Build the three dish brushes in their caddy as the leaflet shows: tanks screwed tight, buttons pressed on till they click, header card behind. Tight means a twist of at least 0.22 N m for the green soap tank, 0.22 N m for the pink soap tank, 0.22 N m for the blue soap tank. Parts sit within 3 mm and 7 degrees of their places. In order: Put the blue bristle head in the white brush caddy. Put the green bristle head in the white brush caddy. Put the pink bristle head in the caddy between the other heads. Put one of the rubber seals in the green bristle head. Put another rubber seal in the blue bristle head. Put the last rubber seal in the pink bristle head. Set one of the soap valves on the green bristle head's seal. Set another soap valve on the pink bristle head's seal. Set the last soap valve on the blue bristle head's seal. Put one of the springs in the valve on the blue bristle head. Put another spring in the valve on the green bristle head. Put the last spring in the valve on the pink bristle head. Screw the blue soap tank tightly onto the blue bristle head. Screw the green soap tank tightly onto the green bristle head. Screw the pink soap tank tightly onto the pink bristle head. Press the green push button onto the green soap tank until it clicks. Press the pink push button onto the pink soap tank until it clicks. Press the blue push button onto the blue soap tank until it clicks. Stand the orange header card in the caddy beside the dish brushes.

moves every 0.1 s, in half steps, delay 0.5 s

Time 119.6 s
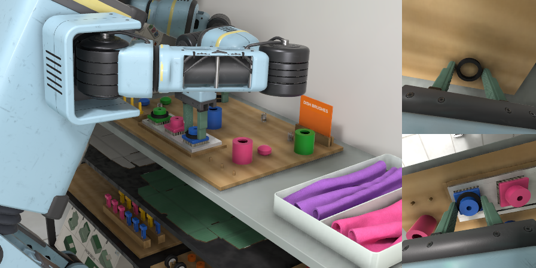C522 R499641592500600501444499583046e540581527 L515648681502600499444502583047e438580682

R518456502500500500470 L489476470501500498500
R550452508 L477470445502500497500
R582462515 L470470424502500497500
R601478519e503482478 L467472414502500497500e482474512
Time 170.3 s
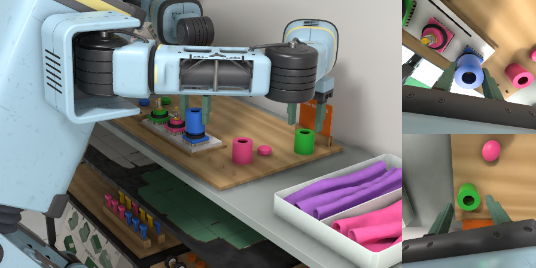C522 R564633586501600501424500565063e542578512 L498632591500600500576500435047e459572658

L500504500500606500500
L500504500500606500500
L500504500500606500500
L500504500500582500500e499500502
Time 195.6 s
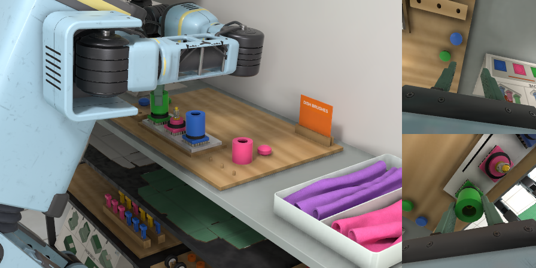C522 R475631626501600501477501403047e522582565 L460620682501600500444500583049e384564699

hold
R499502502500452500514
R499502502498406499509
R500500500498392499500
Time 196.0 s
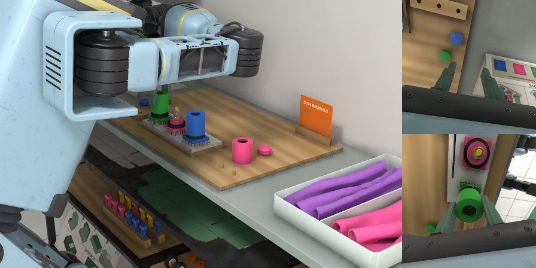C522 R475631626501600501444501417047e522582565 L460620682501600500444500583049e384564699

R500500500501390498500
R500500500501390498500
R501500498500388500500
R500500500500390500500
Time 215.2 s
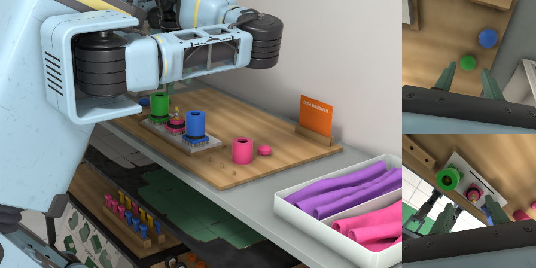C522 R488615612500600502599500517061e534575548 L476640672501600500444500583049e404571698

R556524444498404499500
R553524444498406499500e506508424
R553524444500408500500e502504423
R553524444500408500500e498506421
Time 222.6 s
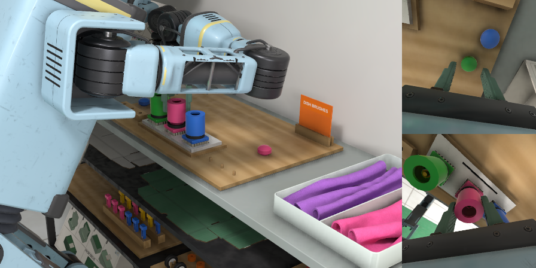C522 R487632609500600502597501476047e533588547 L476640672501600500444500583049e404571698

R500500500499604502500e504480501
R500502500499602502500
R500500500499602502500
R500500500499596502500
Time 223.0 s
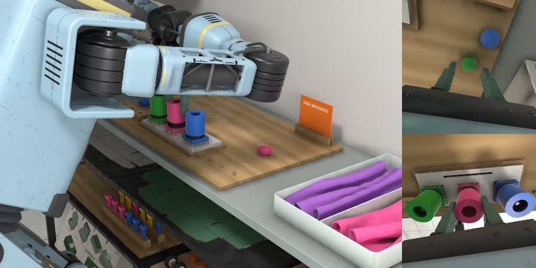C522 R487632609500600502552502415047e532590547 L476640672501600500444500583049e404571698

R500500500499560502500
R498500499499522502500
hold
hold
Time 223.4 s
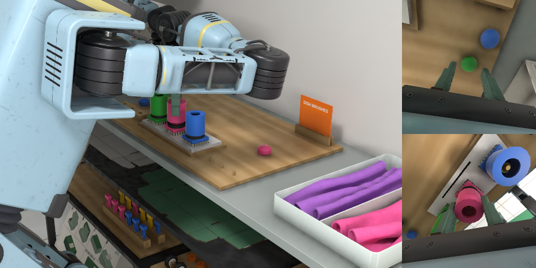C522 R487632609500600502477502403047e533589547 L476640672501600500444500583049e404571698

R500500500500454500514
R500500500501408498509e503484499
R500500500501392498500
R500500500501390498500
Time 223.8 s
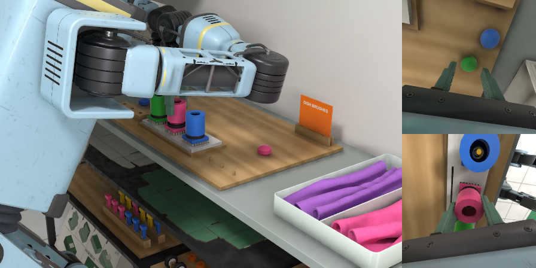C522 R487632609500600502443501418047e532590547 L476640672501600500444500583049e404571698

R500500500501388498500
R500500500501390498500
R500500500501390498500
R500500500501390498500
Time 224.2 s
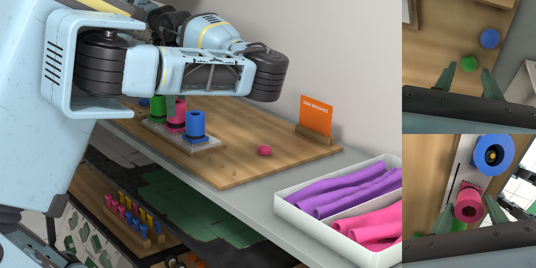C522 R487632609500600502484502401056e533588547 L476640672501600500444500583049e404571698

R500500500501390498500
R500500500501390498500
R500500500501390498500
R500500500501390498500e503486499
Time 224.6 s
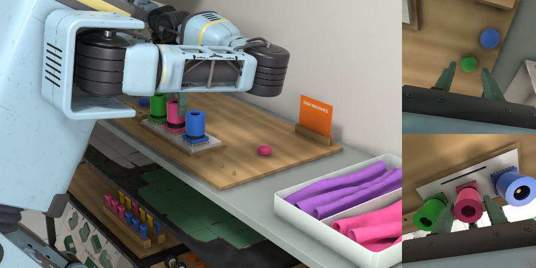C522 R486632609500600502563502422056e533586547 L476640672501600500444500583049e404571698

R500500500501390498500
R500500500501388498500
R503500499501390498500
R503500499501392498500
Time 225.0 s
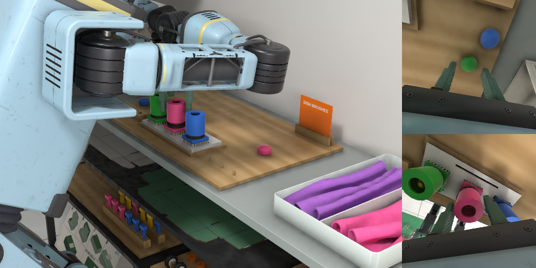C522 R486632609500600502600500494056e533584547 L476640672501600500444500583049e404571698

R500500500501390498500
R500500500499388497500
R500500500499390497500
R500500500501390498500e500490500
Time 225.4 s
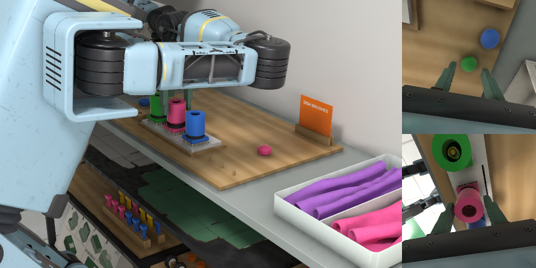C522 R486632609500600502571499570056e534582547 L476640672501600500444500583049e404571698

R499500502500390500500
R500500500501390498500
R500500500501390498500
R500500500501390498500
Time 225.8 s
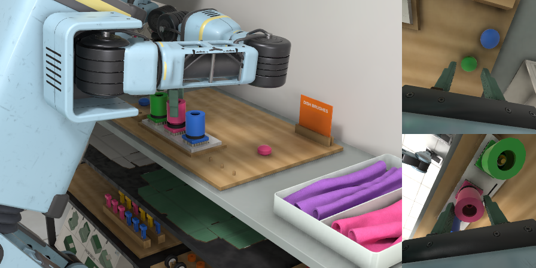C522 R487632609500600502495498600056e534581547 L476640672501600500444500583049e404571698

R500500500501390498500
R500500500501390498500
R500500500501390498500
R500500500499404497480e501490503
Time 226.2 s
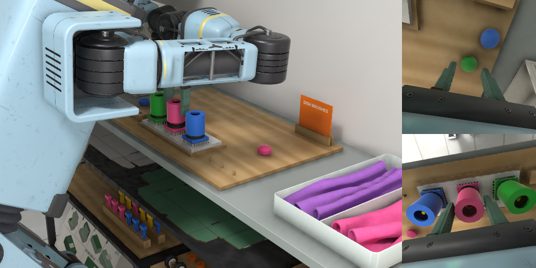C522 R487632609500600502423498564056e534580547 L476640672501600500444500583049e404571698

R500500500498482499500
R500500500499566502500
R500500500499604502500
R500500500499610502500
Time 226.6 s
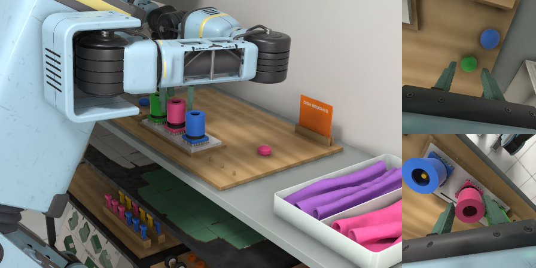C522 R487632609500600502401500486056e534580547 L476640672501600500444500583049e404571698

R500500500499612502500
R500500500499612502500
R500500500500610500500e501498498
R500500500500610500500
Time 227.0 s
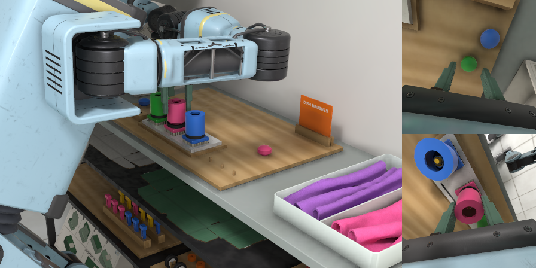C522 R487632609500600502400500491047e534579547 L476640672501600500444500583049e404571698

R500502500499610502500
R500502500499610502500
R500500500499610502500
R500500500501610503500
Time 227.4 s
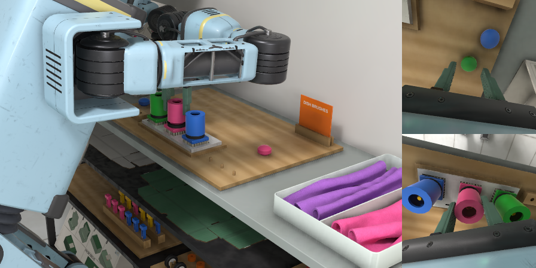C522 R487632609500600502427499569047e534580547 L476640672501600500444500583049e404571698

R500502500501610503500
R500502500499610502500
R500502500499612502500
R500502500499610502500e498504499
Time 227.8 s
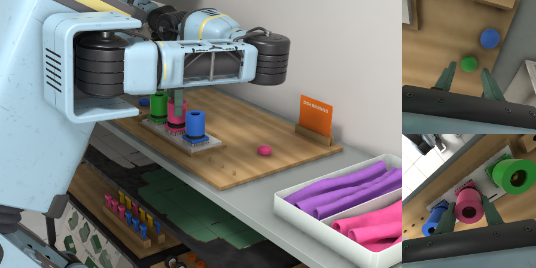C522 R487632609500600502502498600047e534582547 L476640672501600500444500583049e404571698

R500500500499612502500
R500502500499612502500
R498502499499612502500 L500502500
R498500499499610502500
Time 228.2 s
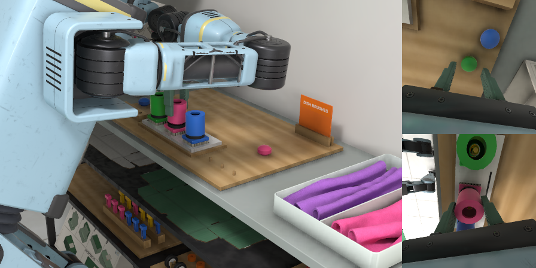C522 R487632609500600502575499566047e534584547 L476640672501600500444500583049e404571698

R498502499499610502500e500504500
R500502500499610502500
R500502500499610502500
R500500500499612502500
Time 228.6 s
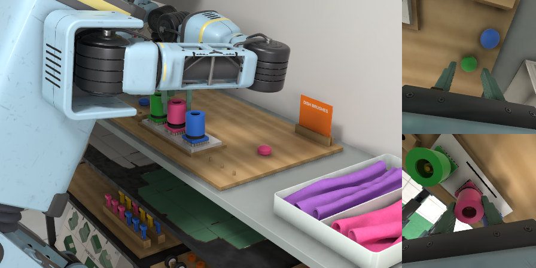C522 R487632609500600502599501488047e533585547 L476640672501600500444500583049e404571698

R498500499499610502500
R498500499499610502500
R500500500499610502500
R500500500499604502500
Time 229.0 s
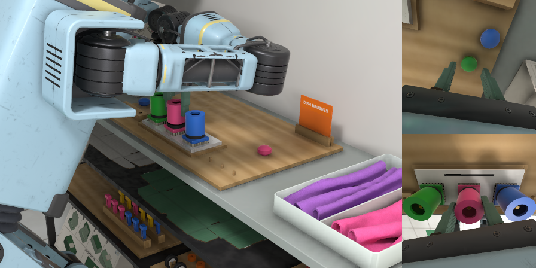C522 R487632609500600502558502418047e533587547 L476640672501600500444500583049e404571698

R500500500499564502500
R500500500499522502500
hold
hold
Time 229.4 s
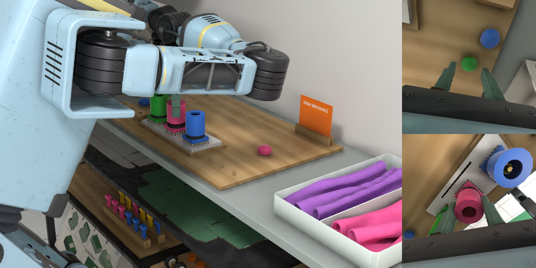C522 R487633609500600502478502403047e532590547 L476640672501600500444500583049e404571698

R498500499501454498514e503488499
R498500499501408498508
R500500500501390498500
R502500501501390498500
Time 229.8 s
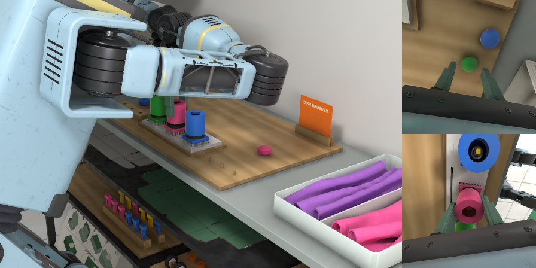C522 R487633609500600502442501419047e532591547 L476640672501600500444500583049e404571698

R500500500501390498500
R500500500501390498500
R500500500501390498500
R500500500501390498500
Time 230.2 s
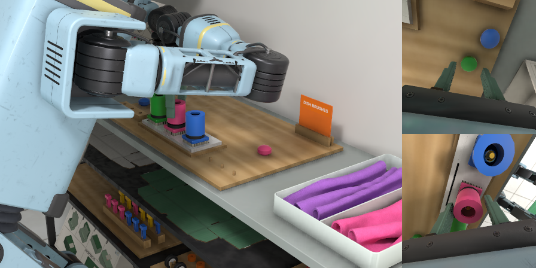C522 R486633609500600502483502401055e533589547 L476640672501600500444500583049e404571698

R500500500501390498500
R500500500501390498500e503484499
R500500500501390498500
R500498500501390498500
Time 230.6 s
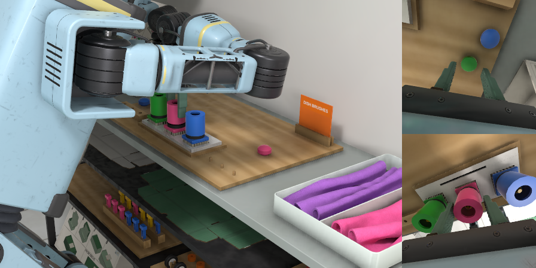C522 R487633609500600502562502421055e533587547 L476640672501600500444500583049e404571698

R500500500501390498500
R500500500501390498500
R501500498501390498500
R500500500501390498500
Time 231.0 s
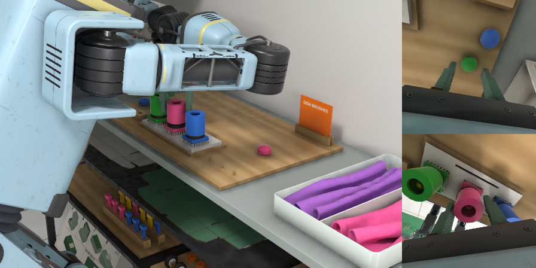C522 R487633609500600502600500493055e533584547 L476640672501600500444500583049e404571698

R502500501501390498500
R502500501499390497500
R500500500499390497500
R498500499501388498500e500490500
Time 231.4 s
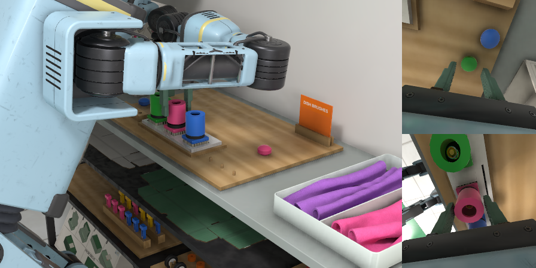C522 R486633609500600502572499569055e534583547 L476640672501600500444500583049e404571698

R500500500500390500500
R500500500501390498500
R500500500501390498500
R500500500501390498500
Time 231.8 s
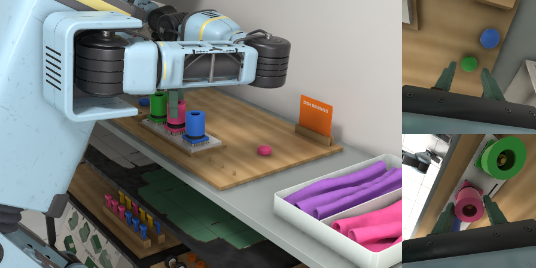C522 R487633609500600502497498600055e534582547 L476640672501600500444500583049e404571698

R500500500501390498500
R500500500501390498500
R500500500501388498500
R500500500501404498481
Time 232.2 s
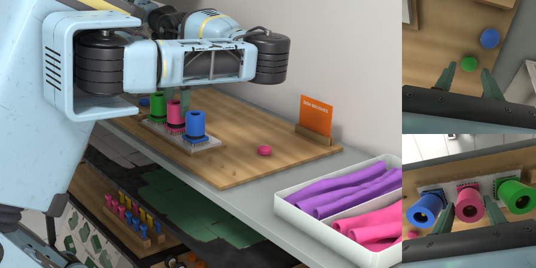C522 R486633609500600502424498564055e534580547 L476640672501600500444500583049e404571698

R500500500498482499500e501492503
R500500500497566501500
R500500500499604502500
R500500500499610502500
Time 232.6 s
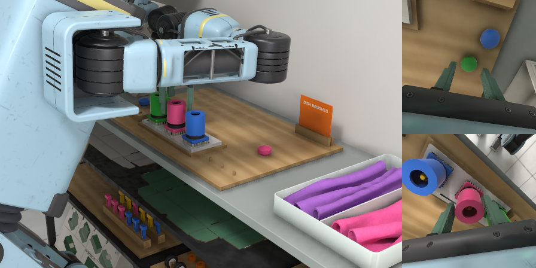C522 R487633609500600502401500487055e534580547 L476640672501600500444500583049e404571698

R500502500499612502500
R500502500499612502500
R500502500499610502500
R500502500499610502500e501500498
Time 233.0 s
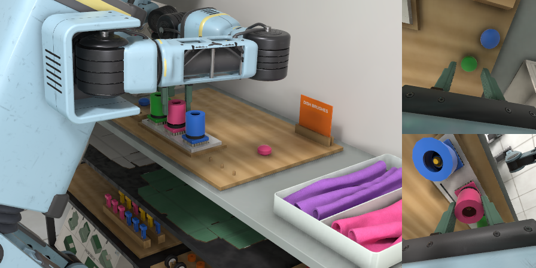C522 R487633609500600502400500492047e534579547 L476640672501600500444500583049e404571698

R500502500499612502500
R500502500501610503500
R500502500501610503500
R500502500499610502500
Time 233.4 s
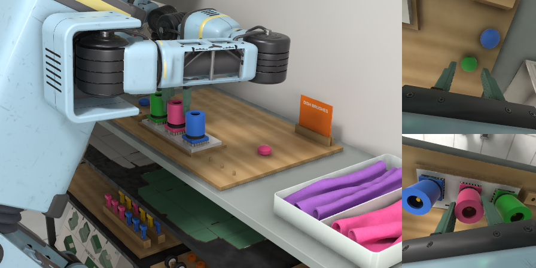C522 R487633609500600502427499569047e534581547 L476640672501600500444500583049e404571698

R500502500499610502500
R500502500499612502500
R500502500501612503500
R500502500501610503500e499506497
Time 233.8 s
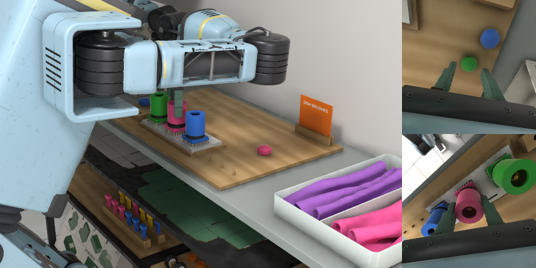C522 R487633609500600502502498600047e534582547 L476640672501600500444500583049e404571698

R500502500499610502500
R500502500499612502500
R500502500499610502500
R498502499499610502500
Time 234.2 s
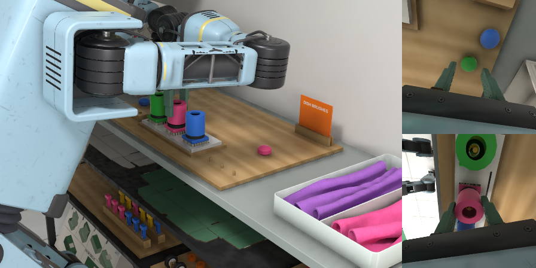C522 R487633609500600502576499565047e533584547 L476640672501600500444500583049e404571698

R498502499500610500500
R498502499500612500500e500506500
R500502500499612502500
R500502500501610503500
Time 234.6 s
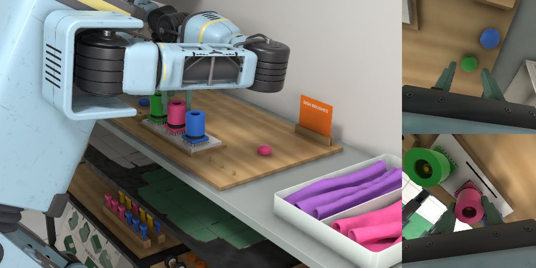C522 R487633609500600502599501487047e533585547 L476640672501600500444500583049e404571698

R500502500499608502500
R500502500499608502500
R500502500499610502500
R500500500499604502500e498508499
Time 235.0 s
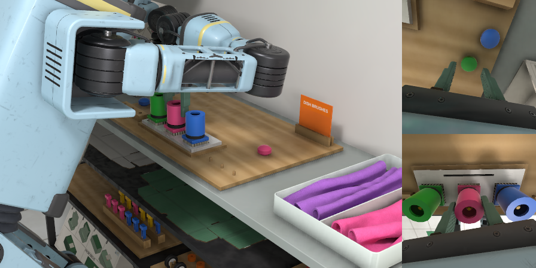C522 R487633609500600502556501417047e533587547 L476640672501600500444500583049e404571698

R500500500500566500500
R500500500500522500500
hold
hold
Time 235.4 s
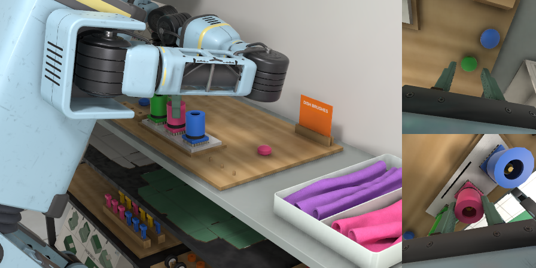C522 R487633609500600502477502403047e532590547 L476640672501600500444500583049e404571698

R500500500500454500514
R500500500501408498509
R500500500501392498500
R500500500501390498500
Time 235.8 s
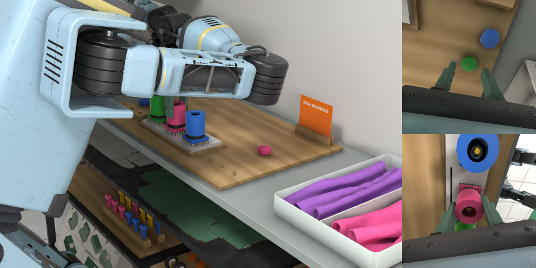C522 R487633609500600502441501419047e532591547 L476640672501600500444500583049e404571698

R500500500501390498500
R500500500501392498500
R500500500501390498500
R500500500501392498500e503484499
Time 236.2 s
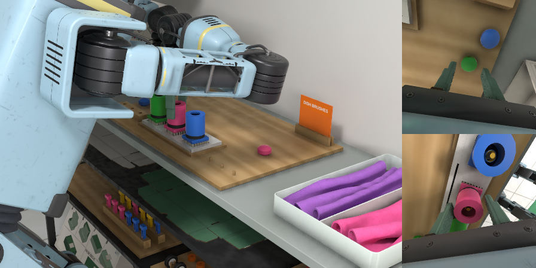C522 R487633609500600502482502402056e533589547 L476640672501600500444500583049e404571698

R500500500501390498500
R500500500501390498500
R500500500501390498500
R500500500501390498500
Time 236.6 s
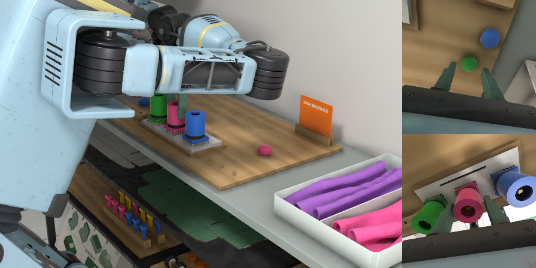C522 R487633609500600502560501420056e533587547 L476640672501600500444500583049e404571698

R500500500500390500500
R500500500500392500500
R500500500501390498500
R500500500501406498486
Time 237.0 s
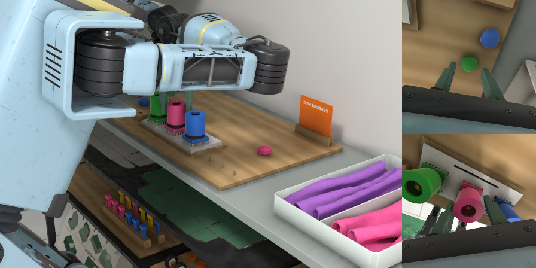C522 R487633609500600502600500491056e533585547 L476640672501600500444500583049e404571698

R500500500500484500500e500494500
R500500500499566502500
R500500500499602502500
R500500500499608502500
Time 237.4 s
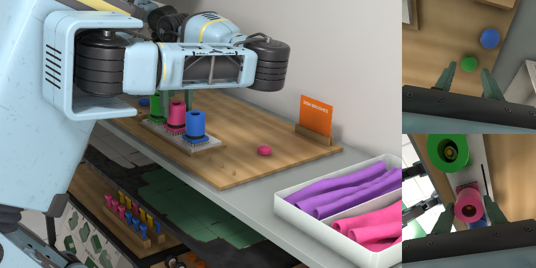C522 R487633609500600502574499567056e533583547 L476640672501600500444500583049e404571698

R498500499499610502500
R498500499499608502500
R498500499499608502500e500504500
R500500500499608502500
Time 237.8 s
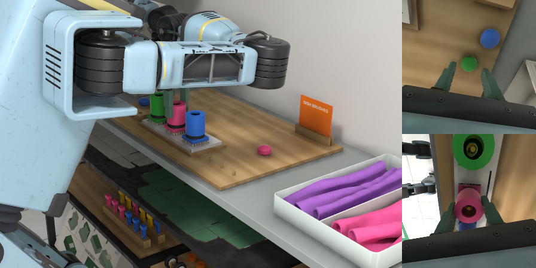C522 R487633609500600502578499563047e533584547 L476640672501600500444500583049e404570698

R500500500499610502500
R500500500499610502500
R500500500499608502500
R500500500499602502500
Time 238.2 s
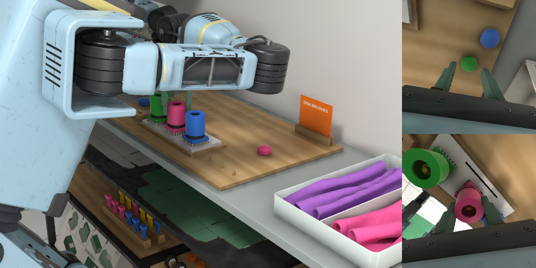C522 R487633609500600502599500486047e533585547 L476640672501600500444500583049e404571698

R500500500499564502500
R500500500500524500500
hold
hold
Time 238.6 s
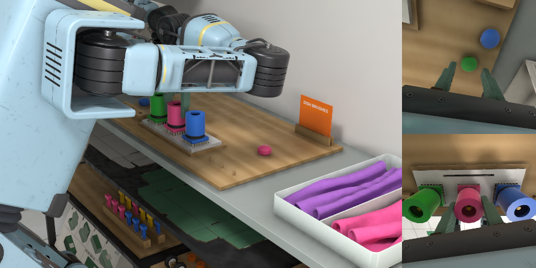C522 R487634609500600502557502418047e533588547 L476640672501600500444500583049e404571698

R500500500500504500490 L500510500
L500520500
L500526500
L498524499499500502491
